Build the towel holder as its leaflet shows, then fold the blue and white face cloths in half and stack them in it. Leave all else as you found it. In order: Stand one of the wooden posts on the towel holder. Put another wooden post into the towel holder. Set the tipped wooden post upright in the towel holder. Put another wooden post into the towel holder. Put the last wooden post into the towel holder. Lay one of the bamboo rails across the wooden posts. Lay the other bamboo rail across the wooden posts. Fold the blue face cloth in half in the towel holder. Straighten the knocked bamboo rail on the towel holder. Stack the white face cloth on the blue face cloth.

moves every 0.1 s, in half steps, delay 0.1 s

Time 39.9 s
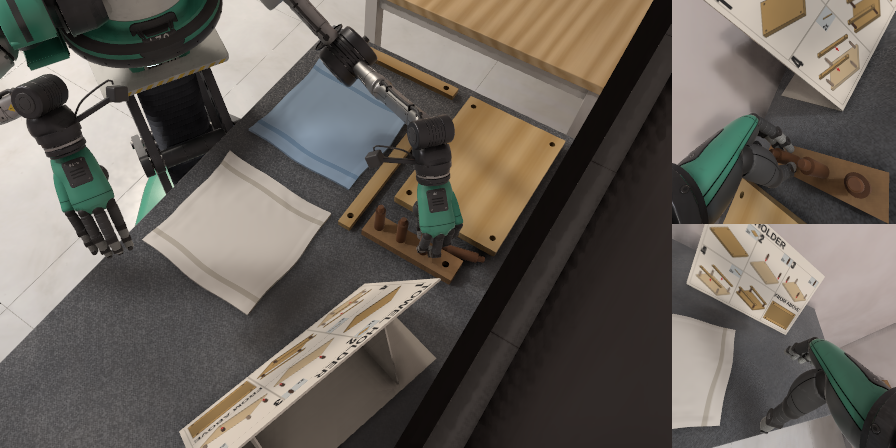C559 R404716376500600500544500410096t515488623i521606624m504606625r487607622l472604602e314701404 L537755385500600500483500599014t515471625i524443626m507439625r490460566l478461560e503731482

Lt501489497r500500497
Lt501491498i499503499m500503499l501500497
Li499505498m500505498r500500497
Lt500493498r500500497l501500497
Lr500500497
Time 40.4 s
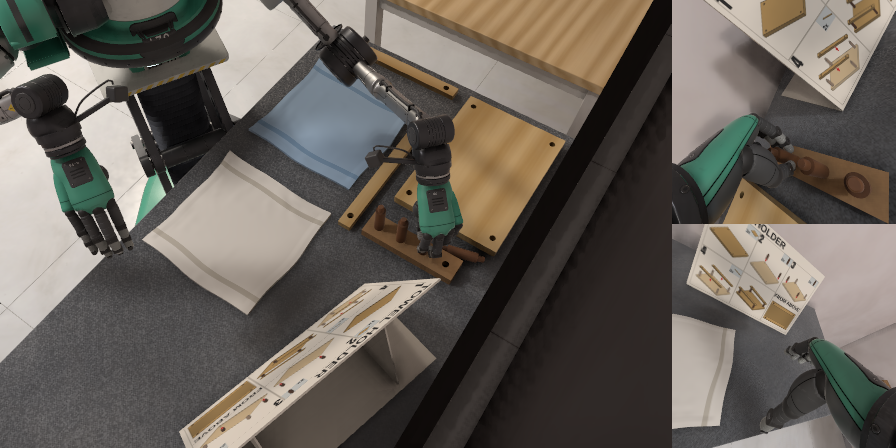C559 R404716376500600500544500410096t515488623i521606624m504606625r487607622l472604602e314701404 L537755385500600500483500599011t515468624i524444625m506439625r490460562l479461556e503731482

Lt500494499i499503499m500503499l500500499
Lt500498500i500501500m500501500r500500501l500500501
L502498500t500501500i500499500m500499500
Li500498500m500498500
Lt500502500i500497500m500498500
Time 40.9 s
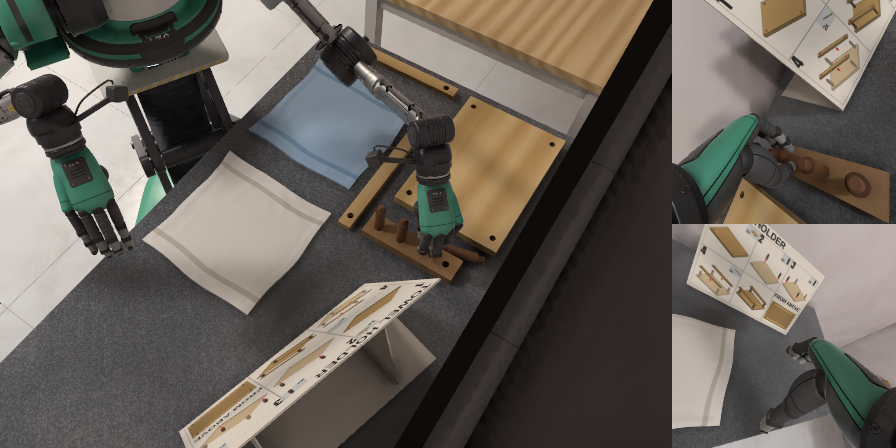C559 R404716376500600500544500410096t515488623i521606624m504606625r487607622l472604602e314701404 L537755385500600500483500599014t515469624i524443625m506437625r490460562l479461556e503731482

Lt500502500i500497500m500497500
Lt500503500i500497500m500497500
Li500494500m500498500r500500502l500500502
Lt500501500
Lr500500502
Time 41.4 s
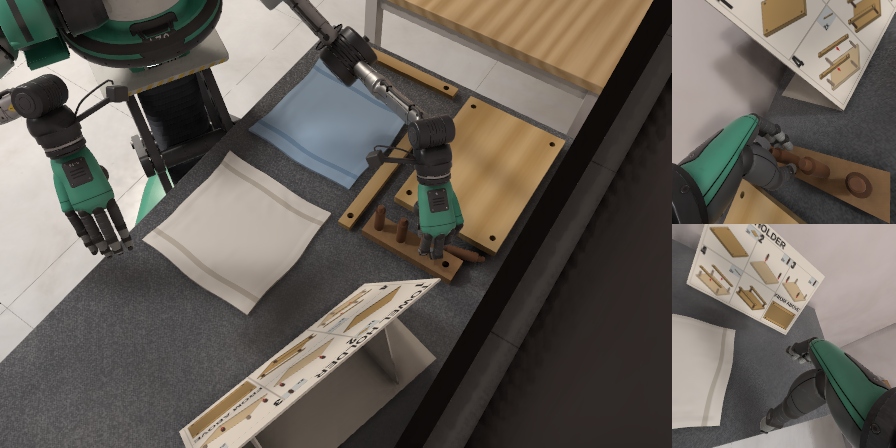C559 R404716376500600500544500410096t515488623i521606624m504606625r487607622l472604602e314701404 L537755385500600500483500599022t515472624i524436625m506434625r490460564l479461557e503731482

Li500498500r500500502l500500502
hold
L502500502
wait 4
L502498500
L504498500
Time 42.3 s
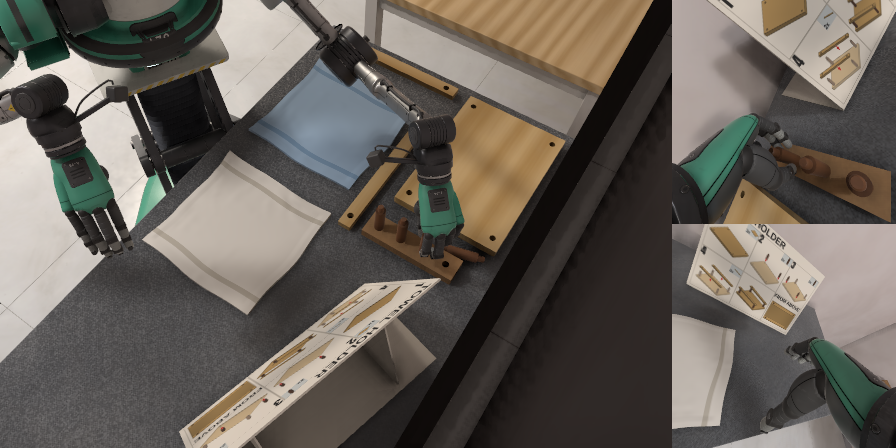C559 R404716376500600500544500410096t515488623i521606624m504606625r487607622l472604602e314701404 L538755385500600500483500599023t515472624i524434625m506434625r490460566l479461559e503731482

hold
hold
hold
Lt500495500i500505500m500505500
hold
Lt500495500i500505500m500505500
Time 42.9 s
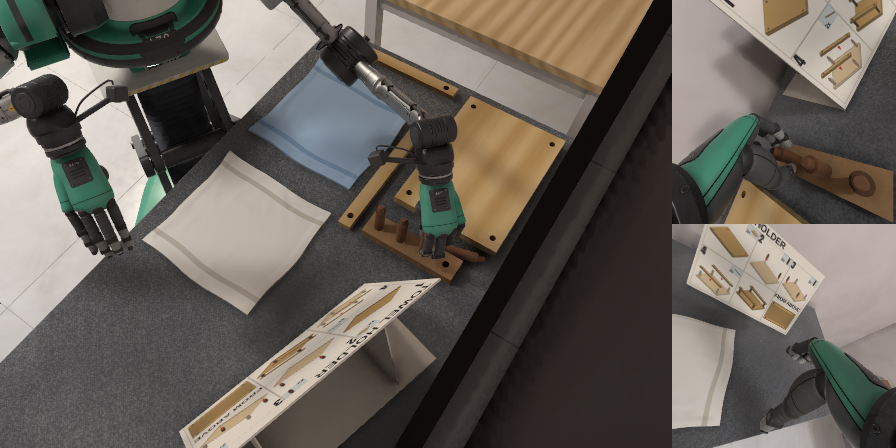C559 R404716376500600500544500410096t515488623i521606624m504606625r487607622l472604602e314701404 L538755385500600500483500599017t515469624i524437626m506438625r490460566l479461559e503731482

Lt500495499i499503499m500502499
Lt501488496i499505498m500505497r500499498l500500498
Lt502486495i499506498m500506497r500500497
Li499507498l501500497
Lt502487496r500500497
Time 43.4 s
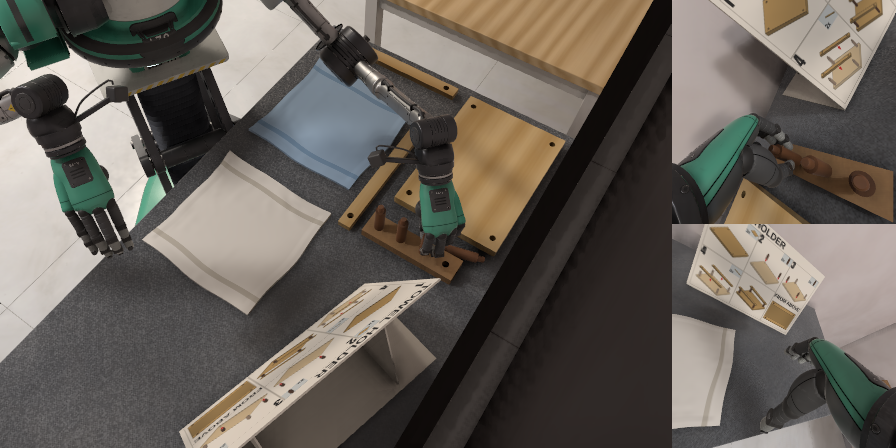C559 R404716376500600500544500410096t515488623i521606624m504606625r487607622l472604602e314701404 L538755385500600500483500599012t515466623i524438625m506439625r490460563l479461557e503731482

Li498508497m500507497r500500497l501499498
Ll500500498
Lr500500497l500500498
L502496500
L502492500t501486496m500506498r500499497l500499498
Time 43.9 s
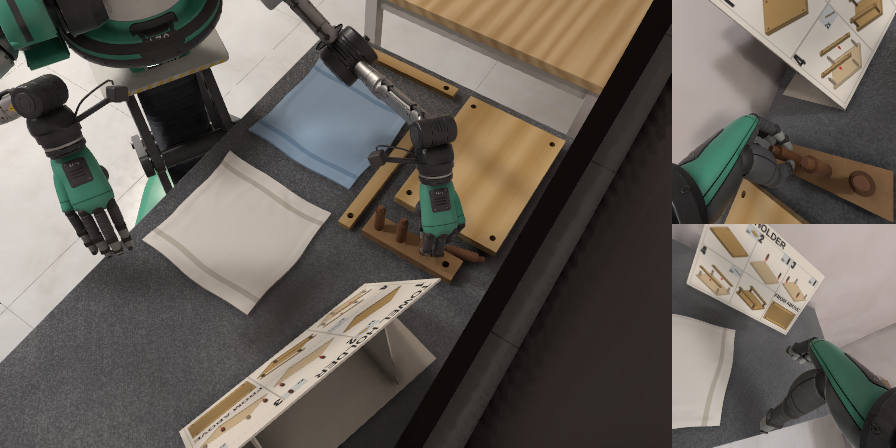C559 R404716376500600500544500410096t515488623i521606624m504606625r487607622l472604602e314701404 L538755385500600500483500599012t515466624i523439625m506440624r491460559l479460554e503731482

L500486500
L500482502
L500478502r499499498l500499498
L500476500
L500474500
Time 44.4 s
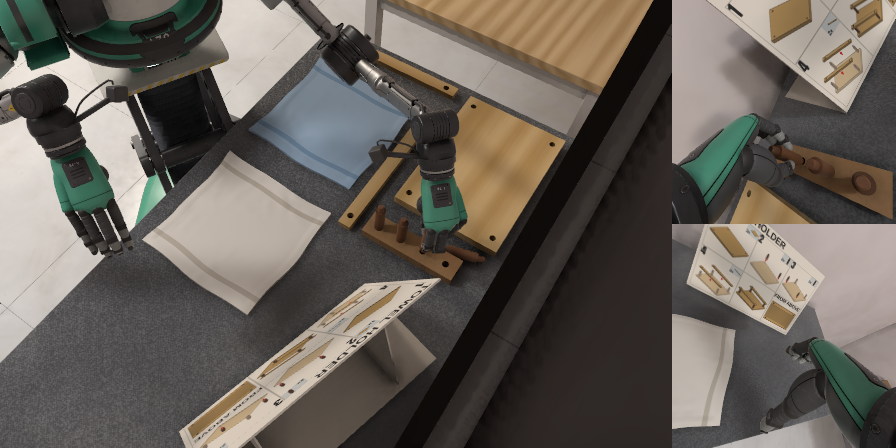C559 R404716376500600500544500410096t515488623i521606624m504606625r487607622l472604602e314701404 L538750385500600500483500599012t515466624i523439625m506440625r490458556l478459551e504729481

L500474500t502488496i499507498m499505498r500498499
L500474500
L500476500
L500482502
hold
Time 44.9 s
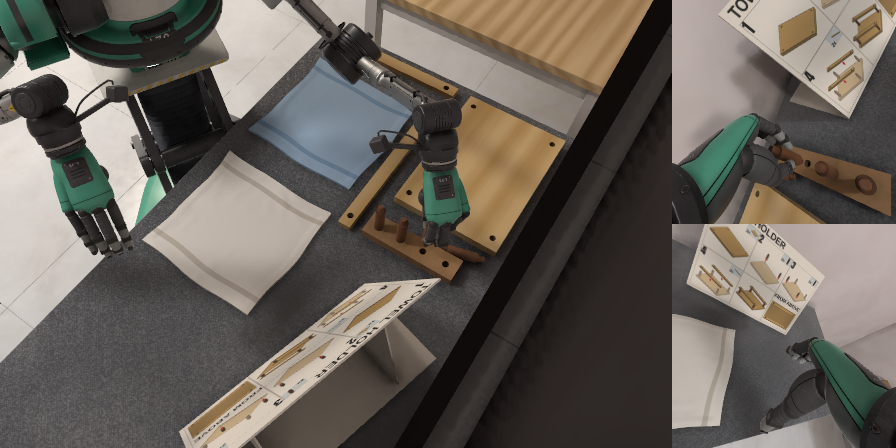C559 R404716376500600500544500410096t515488623i521606624m504606625r487607622l472604602e314701404 L538744385500600500483500599012t515466624i524439625m506440625r490457556l478459551e505727480

hold
hold
L509498507500496500500
L519496517500492500500t501487496m500506498
L532494530500488500500
L541492537500484498500t501486495i499508497m500506497
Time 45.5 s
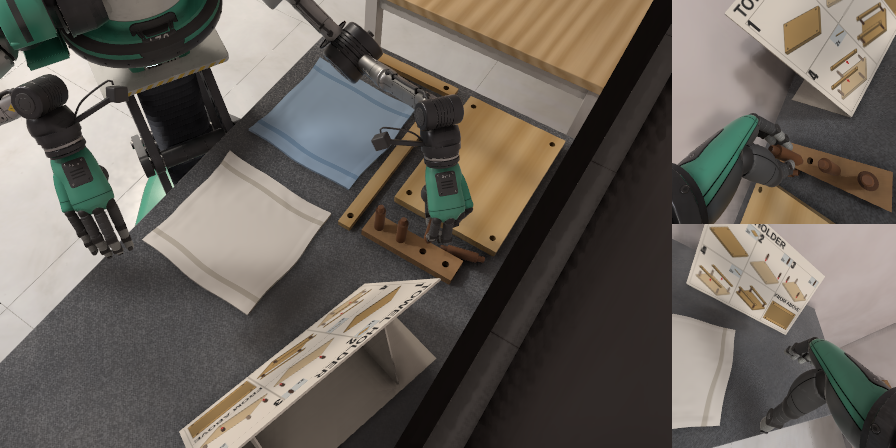C559 R404716376500600500544500410096t515488623i521606624m504606625r487607622l472604602e314701404 L541743387500600500479500598012t515466624i524439625m506440625r490457556l478459551e506727482

L553492546500480498500
L560492550498476498500t501487496i499508498
L566492556498474498500t502486495
L564496560500474498500t502484495i498508498m500507498
L564498560500474500500
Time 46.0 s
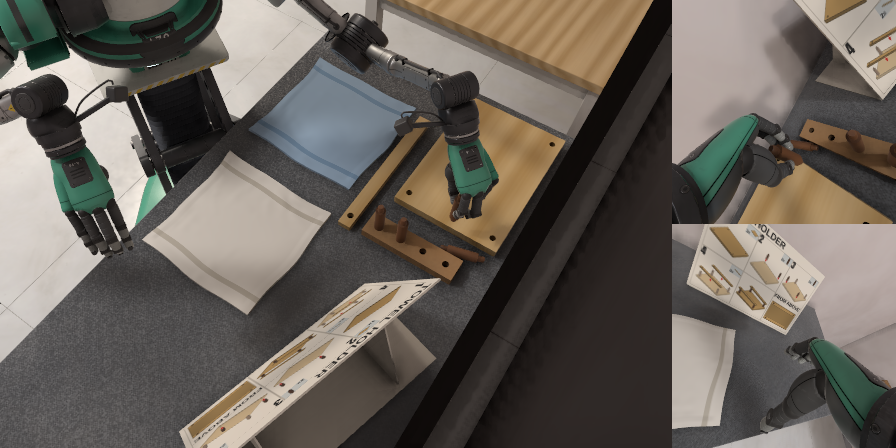C559 R404716376500600500544500410096t515488623i521606624m504606625r487607622l472604602e314701404 L556742400502600499460502592011t515466624i524439625m506440625r490457556l478459551e510728491

L566502558500472498500t502486495
L570502557500472498500t502487496m500506497
L570500557500472498500t502488496i499507497m500505497
L570498559500472498500t501490497i499506498
L566500560500474498500m500504498
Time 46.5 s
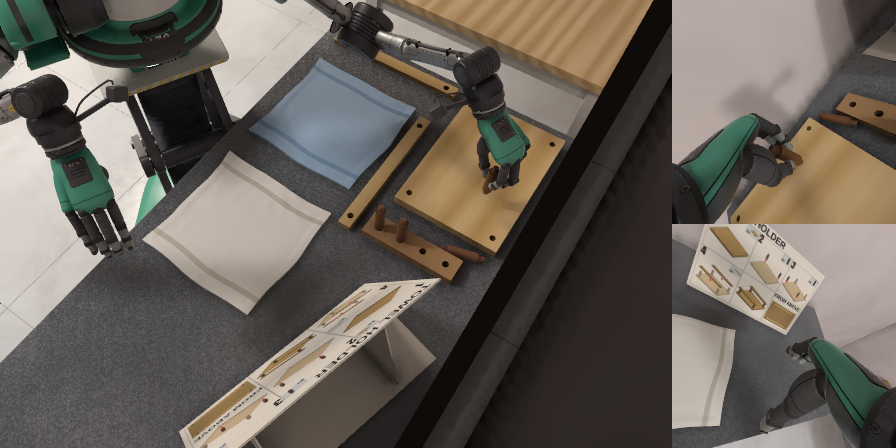C559 R404716376500600500544500410096t515488623i521606624m504606625r487607622l472604602e314701404 L573742416503600499439502579012t515466624i524439625m506440625r490457556l478459551e513727499

L566498558500474498500t501488496i499507498m500505498
L568498559500472498500t502486495i499508497m500506497
L568500557500472498500t502485495i498509497m500507497
L570502557500472496500
L568502555500474496500t502482494i498510497m500508497
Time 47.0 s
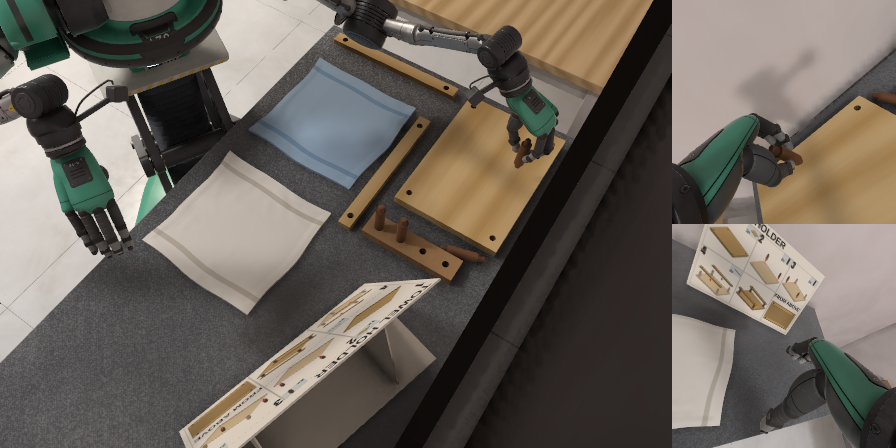C559 R404716376500600500544500410096t515488623i521606624m504606625r487607622l472604602e314701404 L591742431504600500421504562011t515466624i524439625m506440624r490457556l478459551e516725503

L566502554500474498500t502481493i498511497m500509497
L562502552498474498500
L560502550498476498500t502482494
L549512543500482498500t502484495i499509497m499507497
L536522530500490498500t502487496i499507498m500505498
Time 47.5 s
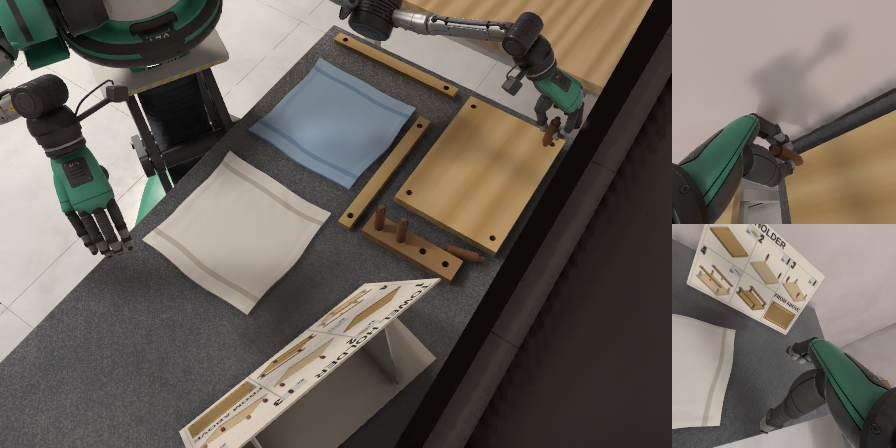C559 R404716376500600500544500410096t515488623i521606624m504606625r487607622l472604602e314701404 L607743445506600500410505543011t515466624i524439626m506440625r490457556l478459551e518720504

L523526518502496498500t501489497i499506498m500504498
L513520511t501492498i499505499m500503499
L504510506t501494498i499504498m500502499
Lt501494498r500500501
L500498500t501495499i499503499m500501500r500501501l500500501
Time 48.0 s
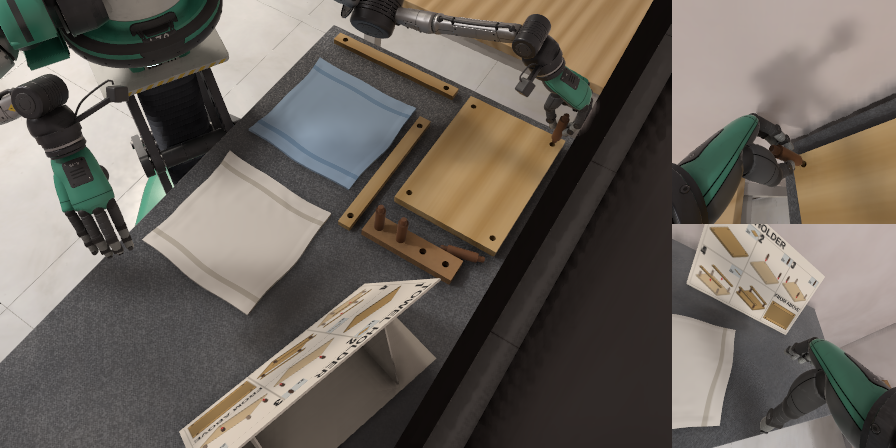C559 R404716376500600500544500410096t515488623i521606624m504606625r487607622l472604602e314701404 L612748449506600501408506540012t515467624i524439625m506439625r490457556l478459551e518720504

Lt501494498i499504499m500503499r500501502
L500500500t502488496i498506498m500505498
L498504502498500498500t502485495i498509497m500507497
L496508506496500496500i498508497r499500499
L496508506t502485495i499509497m499507497l500500499
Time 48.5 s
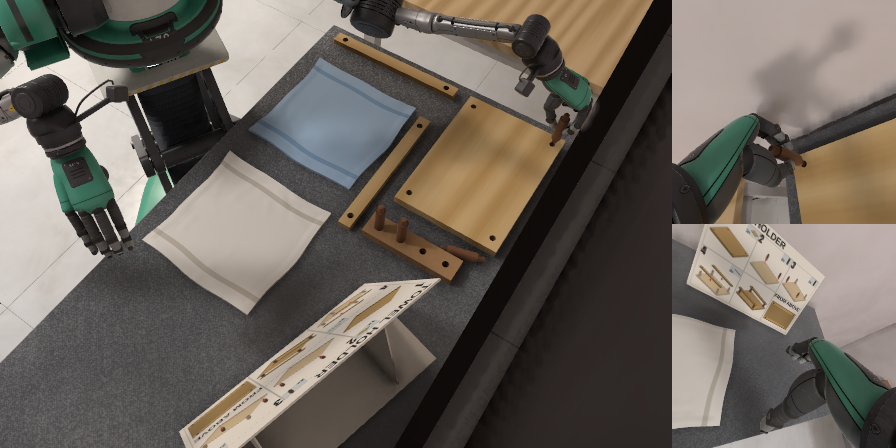C559 R404716376500600500544500410096t515488623i521606624m504606625r487607622l472604602e314701404 L612748449507600500409506540012t515466624i524439625m506440625r490458558l478459552e518720505

L498506502t502484495r500499499
L500506500r500499499
hold
hold
Lt502486496
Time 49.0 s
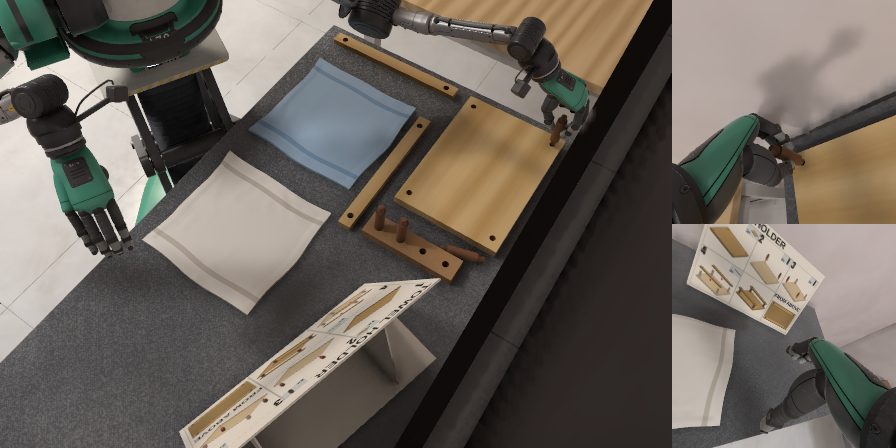C559 R404716376500600500544500410096t515488623i521606624m504606625r487607622l472604602e314701404 L612750449508600499409508540011t515466624i525439625m505440625r490457556l478459551e517722506

Lt502487496i498508498m501505498
Lt502490497i498506498m501504499
L500500500t502494498i498504498m501502499
L500502502t502495499i498504499
L500504502t501496499i499504499m500501499r500500501l501500501
